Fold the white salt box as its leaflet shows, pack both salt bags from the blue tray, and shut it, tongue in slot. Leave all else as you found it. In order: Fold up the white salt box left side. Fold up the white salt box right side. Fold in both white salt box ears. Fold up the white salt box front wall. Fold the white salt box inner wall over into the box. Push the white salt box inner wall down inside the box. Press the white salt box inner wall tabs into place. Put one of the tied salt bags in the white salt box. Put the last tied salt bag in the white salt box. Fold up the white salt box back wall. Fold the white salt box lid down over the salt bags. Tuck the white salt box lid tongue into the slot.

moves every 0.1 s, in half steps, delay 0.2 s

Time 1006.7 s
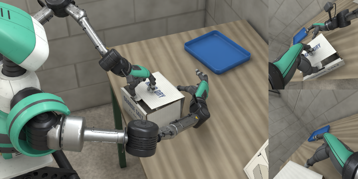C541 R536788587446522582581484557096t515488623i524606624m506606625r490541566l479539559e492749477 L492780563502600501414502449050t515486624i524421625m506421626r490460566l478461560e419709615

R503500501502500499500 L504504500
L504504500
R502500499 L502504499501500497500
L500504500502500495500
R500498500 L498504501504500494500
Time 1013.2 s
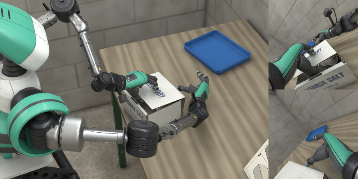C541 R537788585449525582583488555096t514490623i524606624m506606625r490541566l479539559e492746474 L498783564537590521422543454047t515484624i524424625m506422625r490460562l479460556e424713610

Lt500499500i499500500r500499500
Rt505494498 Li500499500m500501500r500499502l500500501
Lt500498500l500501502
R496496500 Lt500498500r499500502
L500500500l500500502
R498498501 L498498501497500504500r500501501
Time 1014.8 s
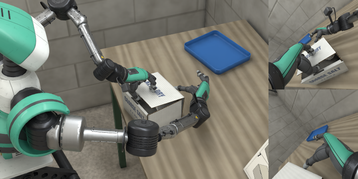C541 R537788585448524582582487556096t518486622i524606624m506606625r490541566l479539559e492747475 L494780562518598510416520450049t515486624i524422625m506421625r490459564l478460558e421712614

R496498497498502501500t499500500 L480498492504500494500
R498498496 L486498493504500494500
L491500495503500496500e501492493
R498498501t501498499 Ll501501501
hold
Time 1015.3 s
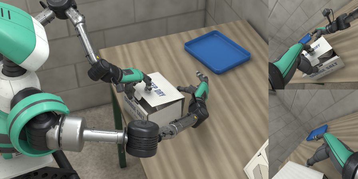C541 R536788585448525582583489555096t514489623i524606624m506606625r490541566l479539559e492746474 L489778559519598511416522450050t515486624i524421625m506420625r490459566l478460559e421711614

Rt501497499
hold
Lm500500501
Rt501498499
Rt501498499
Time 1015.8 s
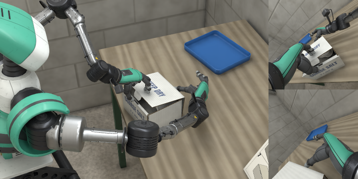C541 R536788585448525582583489555096t515488623i524606624m506606625r490541566l479539559e492746474 L489778559519597511416522450050t515486624i524421625m506420625r490459566l479461560e421710613

hold
R497498499t501497498
Rt501496498
Lm500500499
hold
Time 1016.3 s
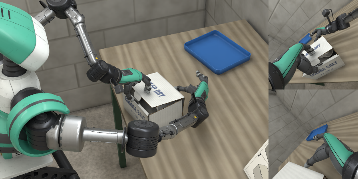C541 R536788585448525582582489555096t515488622i524606624m506606625r490541566l479539559e492746474 L489778559519597511416522450050t515486624i524421625m506420626r490459566l479461560e421710613

hold
hold
L499500498501500497500
R499500498 L499502498503500496500
L496504497504500494500
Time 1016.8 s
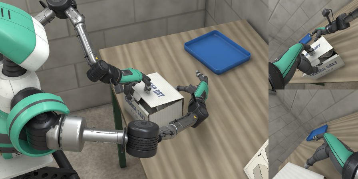C541 R536787585448525582583488555096t515487622i524606624m506606625r490541566l479539559e492746474 L489778559519597511416522450050t515486624i524421625m506421625r490459566l479461560e421710613

L496504495505498491500
R497500499t500498499 L496506497506498490500
R496500497 L496508497506500490500m500501501
Rt499498499 L496508497505500491500
L497506499
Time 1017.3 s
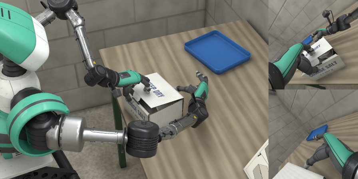C541 R536788585448525582583489555096t516486621i524606624m506606625r490541566l479539559e492746473 L489779559526595515418530450051t515486624i524421625m506420625r490459566l479461560e422710611

L498502501502498499500
L500500500
Rt499498499
Rt499498499 Lm499500499
hold
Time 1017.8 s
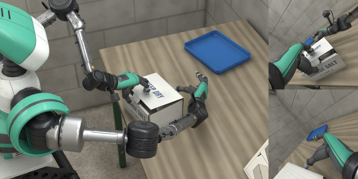C541 R536788584448525582583489555096t516486621i524606624m506606625r490541566l479539559e492746473 L489781559529594518420534451050t515486624i524421625m506421626r490459566l479461560e424710610

Rt499498499
Rt499498499
Lm501500500
hold
L500500500498500501500
R500498500 L503500501495500504500
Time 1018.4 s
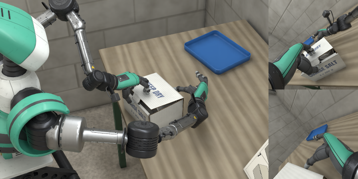C541 R536788584448525582583489555096t515486621i524606624m506606625r490541566l479539559e492746473 L489781559529594518420534451050t515486624i524421625m506421625r490459566l479461560e424710610

L508500503494500510500
R503498501 L509498505493500512500
L509496505493500512500m500500501
L508498503494500510500e495496504
L508500503495500507500
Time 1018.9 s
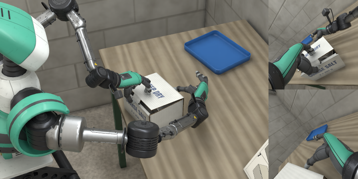C541 R536788585448525582583489555096t514486621i524606624m506606625r490541566l479539559e492746473 L490781559523596514418527449050t515486624i524421625m506421625r490459566l479461560e423711612

L506502504496500506500
R498500501t501497499 L504504503496500506500m500499500
Rt502496499 L501506502496500506500
L498504501496500506500m500498500
L498504501m500499501
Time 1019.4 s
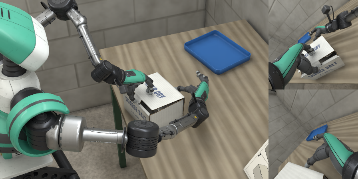C541 R536787585448525582582488555096t514488622i524606624m506606625r490541566l479539559e492746474 L491781560516598510417519448050t515486624i524421625m506421625r490459566l479461560e422711613

hold
Rt502495498 L500502500
Lm500501501
hold
Rt502495498
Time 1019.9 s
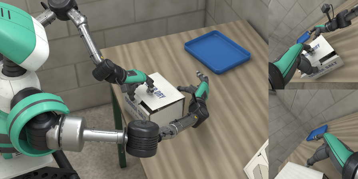C541 R536788585448525582582488555096t514489623i524606624m506606625r490541566l479539559e492746474 L492781560514599508416516448051t515486624i524420625m506420625r490459566l479461560e422712613

Rt503495498
hold
hold
hold
R497498499498500501500 L496504497500500500500m501500500
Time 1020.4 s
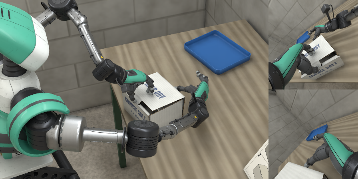C541 R536788585448525582582488555096t515488622i524606624m506606625r490541566l479539559e492746474 L492781560514599508416516448051t515486624i524420625m506420626r490459566l479461560e422712613

R497498499496500500500 L494504496501500497500
R497496499496500500500 L489504492505498491500
R497494499496500500500t501496498 L486506489507498488500m500501500
R496494500496500500500 L487508486510500484500
R495496498495500503500 L488508488513500481500
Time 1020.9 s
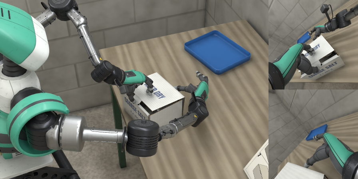C541 R536787585448527581582490556096t516487622i524606624m506606625r490541566l479539559e493745474 L491781559517598510417520448051t515486624i524420625m507419626r490459566l479461560e422712612

R496496495495500503500t500498499 L489510492516500477500m500503500
R496498495 L493512495517500474500e518498467
R496500497498502501500t501497499 L494512496514500478500m499504499e516498468
R496500497 L494510496510500484500m499505499
L497506499505500491500
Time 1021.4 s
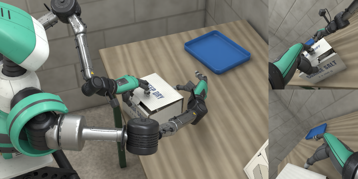C541 R535787584448529580583493556096t515488622i524606624m506606625r490541566l479539559e493742472 L489783557536591522423542451052t515486624i524420625m507418626r490459566l479461560e426711606

Rt500496498 Lt500499500m500506499
R498500501 L498504501i500501500
hold
Lm500506499
Lt500498500
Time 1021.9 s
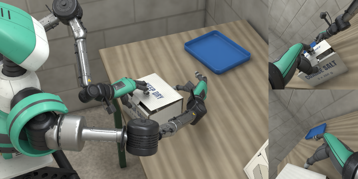C541 R535787584449529581583493555096t516487622i524606624m506606625r490541566l479539559e493742472 L489783557543586526427550454052t515487624i524420625m506419625r490459566l479461560e428711603

Rt499496499 Lm500507500
hold
Rt499496498
R498500501497500499500t499496498
Lt500497500
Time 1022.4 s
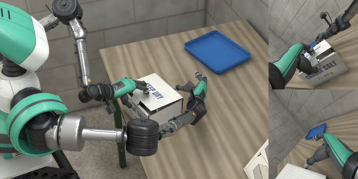C541 R535787584449529581583493555096t516487622i524606624m506606625r490541566l479539559e493742472 L489783557543586527427551454052t515487624i524421625m507419626r490459566l479461560e428711603

R498500501500500500500 Lm499507499
L500506500500500500500m499508499
R497500499
R497498499t499497498 L497506499
R495498498 L497506499502498499500
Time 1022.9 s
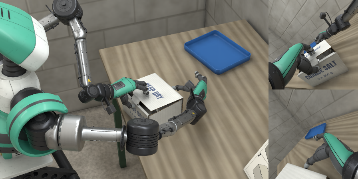C541 R535787584449530581583494555096t515488622i524606624m506606625r490541566l479539559e493742472 L489783557543586527427551454051t515487624i524421625m506420626r490459566l479461560e428711602

R492500497 L497506499m500508498
R491500495498500501500 L497508499501498497500t501497500
R491502495 L497508499
R494500496 L497508499502500499500t501497500m500508499
R495502498t501494498 L499510498e505516502
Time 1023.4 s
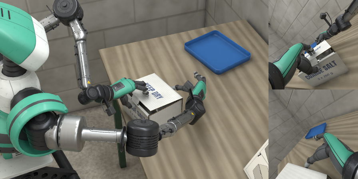C541 R533787584449530580583494555096t514490622i524606624m506606625r490541566l479539559e493741470 L488783557545584529429554454050t515486624i524421625m506420625r490459566l479461560e429712601

Le505526511
Li500499500
hold
Rt501493497 Lm500507500
hold
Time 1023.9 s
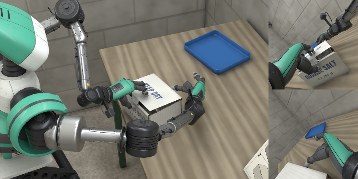C541 R533787583449531580583494555096t515491623i524606624m506606625r490541566l479539559e493741470 L488783557546583530430555455049t515485624i524421625m506421625r490459566l479461560e429714602

hold
Lt501499500
Li500501500
Lm501508500
hold
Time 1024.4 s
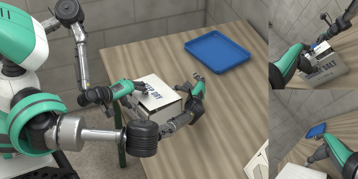C541 R533787583449531580583494555096t515491623i524606624m506606625r490541566l479539559e493741470 L488783557546583530430555455050t515485624i524420625m506420625r490459566l479461560e429714602

hold
Rt501492497
Lm500508500
Rt502492497 Lt500499500
R498500501500498500500 L502508499495500504500
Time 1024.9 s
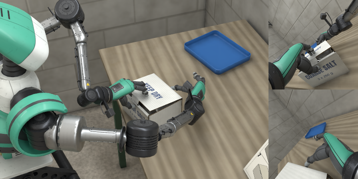C541 R533787583449531580583494555096t515492623i524606624m506606625r490541566l479539559e493741470 L488783557546583530430555455050t515485624i524420625m507420625r490459566l479461560e429714602

L502506499495500507500
R499500503 L499504498493500508500t501500499
R501500502502498499500 L499502498492500511500
L499500498490502516500
R500500500 L502498499486502522500t500500501m500508499
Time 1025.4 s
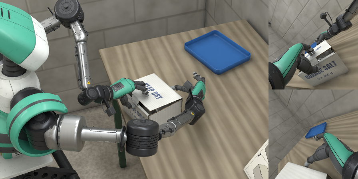C541 R533787583448531580583494556096t516491623i524606624m506606625r490541566l479539559e493741470 L488783557544585529429553453050t515485624i524421625m506420626r490459566l479461560e429714603

Rt500494498 L505496502483500526500
L506496504482500527500t499500501
L506498504484502523500
Rt499495498 L504500505488502517500m500505499
R497500499 L504502505492500511500m500503500
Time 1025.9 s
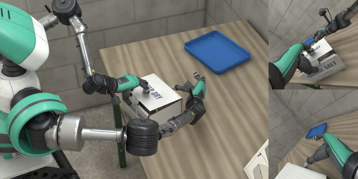C541 R533787584448530580582493556096t517489622i524606624m506606625r490541566l479539559e493741471 L489781557528594518421533448049t515485625i524421625m506423625r490459566l479461560e425714609

L504504505495500507500m500501500
R496500497498500501500t498496498 L504504503m500499501
R496500495498502501500 L504506503m500497501
R493502495498502501500 L501506502500500500500m500496502
R493502495498502501500 Lm500494502
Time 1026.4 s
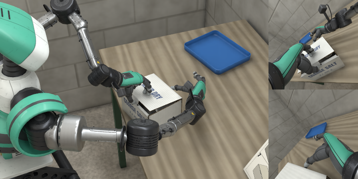C541 R533787583448531580582494556096t516490623i524606624m506606625r490541566l479539559e493741471 L490780558519597512419523447047t515486625i524421625m506427624r490459566l479461560e424715612

R494502496 L501504502m500492503
Lm501492503
Lm501493502
hold
Lm500496501
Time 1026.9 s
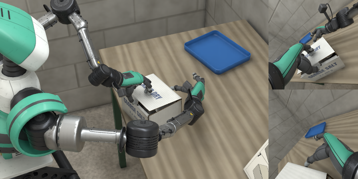C541 R532787582449531580583495555096t516492623i524606624m506606625r490541566l479539559e492740469 L490780558520597513419523447049t515486625i524421625m506422625r490459566l479461560e424715612

Lt500500499
Rt498493497
Lm499500500
hold
Lm499501500
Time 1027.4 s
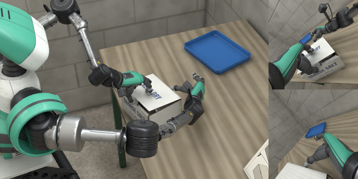C541 R532787583449531580583495555096t516491623i524606624m506606625r490541566l479539559e492740469 L490781558520597512419523447052t515486624i524421625m507418626r490459566l479461560e424715612

hold
Lm500502500
Lt500499501
hold
Lm500503500
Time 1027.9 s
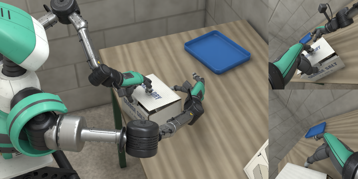C541 R532787583449531580583495555096t516491623i524606624m506606625r490541566l479539559e492740469 L490781558520597512419523447052t515486624i524421625m506418626r490459566l479461560e424715612

hold
Lm500503500
Lt501499500
Rt498494497 Lm500503500
Lt501498499
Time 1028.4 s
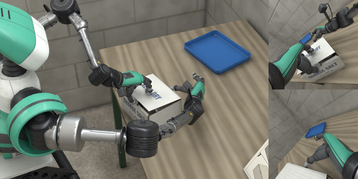C541 R532787583449531580583495555096t516491623i524606624m506606625r490541566l479539559e492740469 L490781558520597512419523447051t515486625i524421625m506419625r490459566l479461560e424715612

L499502498
Lm500504499
R497500499 L502502499500500500500t500498500
R495500498
Lm500502500
R496498500 L500500500t500497500
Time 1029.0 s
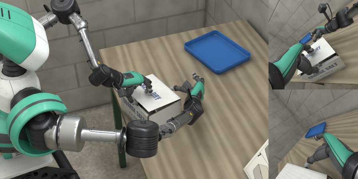C541 R532787583449531580583495555096t515490622i524606624m506606625r490541566l479539559e492740469 L490781558520597513419523447050t515487624i524421625m506422625r490459566l479461560e424715612

L501500502498498501500m500500501
R498500501 L501502502497498504500t500496500
Rt500495498 L501504502498500505500m500499501
Rt501495498 L501504502497500504500t500495500m499498501
L498502501497500504500
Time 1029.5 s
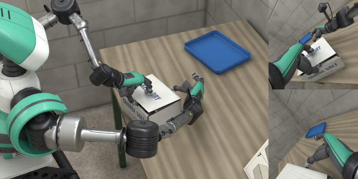C541 R532787583449531580583495555096t514490622i524606624m506606625r490541566l479539559e492740469 L491781558518598512419521446050t515487624i524421625m507423625r490459566l479461560e424716612

L498502501497500504500m500497501
Lt500495500
Rt501494498
hold
Lm500498500
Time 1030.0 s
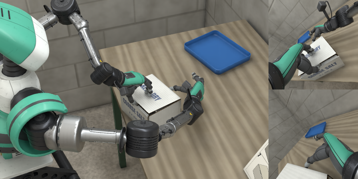C541 R532787583449531580583495555096t515490622i524606624m506606625r490541566l479539559e492740469 L490781558516598510418518446050t515486625i524421625m506421625r490459566l479461560e424716613

Rt501494498 Lt499496499
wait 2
R496500502 L497502499501500497500
R496500502498498501500t501494498 L494504496504498494500t500497500
R497500504 L488504494505498493500
Rt501494497 L487508491506500490500t500499500
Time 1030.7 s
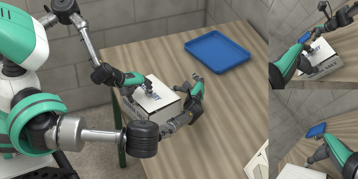C541 R532787583449531580583495555096t515490623i524606624m506606625r490541566l479539559e492740469 L490782558516598510418519446050t515485624i524421625m506420625r490459566l479461560e424716613

R499498503 L487512491509500487500m500501500e510494480
L489514490513500481500t500504501
R500500500500498500500 L490516494519498475500t500506501m500502500
R499500498 L493516495518500473500t500504500
L493514495516500477500
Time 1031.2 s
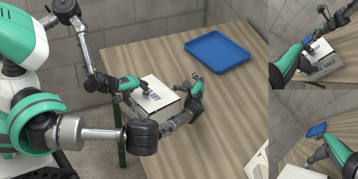C541 R532787584448532579583496556096t515488622i524606624m506606625r490541566l479539559e493740470 L488783556527595518422533447047t515482624i524421625m506419625r490459566l479461560e426715609

L494512496513500481500
L496510497507500488500
L497510499504500494500e506518499
Rt499497499 L498510501504500498500e505526502
R499500498 L500512500502500499500m500502500e504524505
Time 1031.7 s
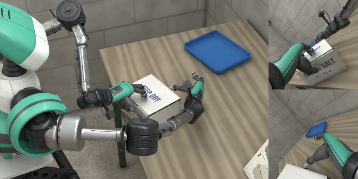C541 R532787583447532579582496557096t516488621i524606624m506606625r490541566l479539559e493740470 L487786556545584530430554452051t515486624i524421625m506420625r490459566l479461560e430717601

R499498498 L501510502m500503500e502512504
L501510502m500504500e501506502
L501508502499500503500m500505500
hold
Lm500505500
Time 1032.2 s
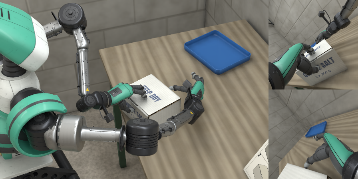C541 R532787583447532579582496557096t516489622i524606624m506606625r490541566l479539559e493740470 L487787556547582531432557454052t515486624i524420625m506418625r490459566l479461560e431721602

L501508502m500506500
hold
Lm500507500
R500500500 L501508502499500503500
R503498501 L498508501500500500500i499501500e501514506
R509496505 L498508501502500499500m500507500e502522508
R514494507 L498506501503500496500e503522505
R519492507t499500501 L498504501503500496500i500501500m499508500e503518501
R524490504t500502502 L500502500503500496500e502516504
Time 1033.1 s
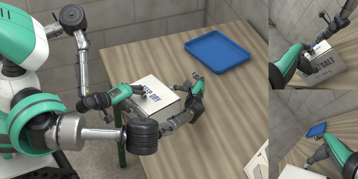C541 R532786583447532579582496557096t515486621i524606624m506606625r490541566l479539559e493739471 L487787556549581533433559455051t515486624i523421625m507419625r490459566l479461560e432723602

R528486498t500502502 L505500502503500496500e501516502
R528484493 L511500508e498516510
R530478492 L514500511t501499501i500499500m500505499e495512513
R531480492 L518502514t501497501m500503499e495506513
R533478491 L519502516t501496500m500501499e496498506
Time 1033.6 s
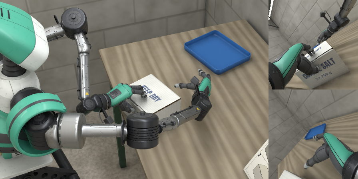C541 R539783584447532579582496557096t515488623i524606624m506606625r490541566l479539559e493738475 L488787557553577535436563456051t514488624i523421625m506424626r490459566l479461560e432727603

R532484489 L519504513t501495500m500500499
R532478489 L519502511t501495500m500500499
R530478488 L519502511t501495500
R531476485 L517502512m501500500
R531474481 L512502512t501496500
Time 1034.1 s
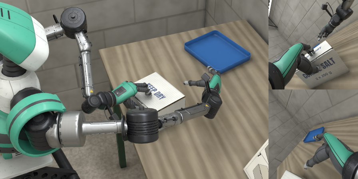C541 R548778581447532579582496557096t515487623i524606624m506606625r490541566l479539559e493737479 L492787559552578535436563456050t515487625i523420625m506423625r490459566l479461560e431727605

R524476480 L508502507m500500501
R516482481
R509490487 L503500501m499500500
hold
R502498499 Lt501497499
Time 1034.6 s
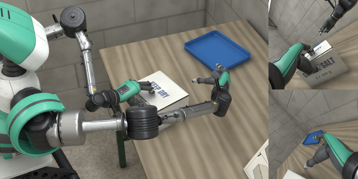C541 R554772576447532579582496557096t515487623i524606624m506606625r490541566l479539559e493735480 L495787561552578535436563456049t515485625i523420625m507421625r490459566l479461560e431727606

hold
hold
Lm500499500
Lt500498500
Lt500499500
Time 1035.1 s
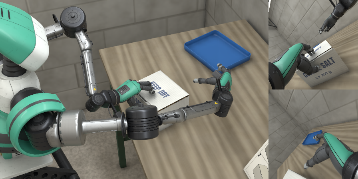C541 R555771575447532579582496557096t515487623i524606624m506606625r490541566l479539559e493735480 L495787562552578535436563456049t515485624i523420625m506421625r490459566l479461560e431727606

hold
R501498497 L497498499
R503494492 L494496496
R506488484 L490492494t500500501
R508482476 L489488492t500502500
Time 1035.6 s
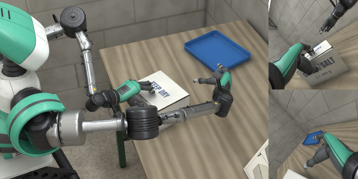C541 R555771575447532579582496557096t515487623i524606624m506606625r490541566l479539559e493735480 L495787561552578535436563456049t516484624i523420625m506420625r490459566l479461560e431727606

R512478470 L487482491
R516476468 L487474491
R516474468 L488464494e495478503
R516472468 L490454498t500501500e492472506
R515474471 L488446503499500503500t500506500i500494500m500494500e484470519
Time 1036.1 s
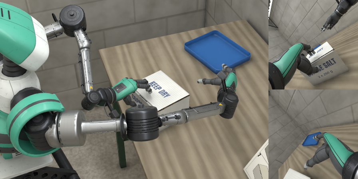C541 R558765568447532579582496557096t515487623i524606624m506606625r490541566l479539559e493733477 L492782559552578535436563456050t515486624i523420625m506420625r490459566l479461560e430726606

R511480477 L483444510496504506500t500502500i500498500m500497500e474466530
R507482486 L476436518493508512500t500505500i500495500m500495500e459460549
R503494492e500500500 L465432528490514520500t500504500i500498500m500496500e438462570
L460428537487516524500t500506500i500495500m500495500e423468579
R498498501 L462432541487516524500t500509500i500491500m500491500e416476576
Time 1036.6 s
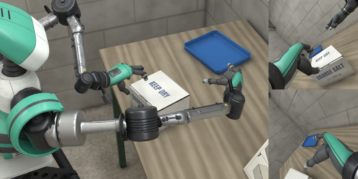C541 R562760561447532579582496557096t515487623i524606624m506606625r490541566l479539559e493731475 L487767562548583530429556457060t515490624i523416625m506415625r490459566l479461560e424717613

L468442531487514519500t500509500i500490500m500491500e429486556
L477456518491510513500e450490535
L488472508497504508500
hold
L500500500498500501500
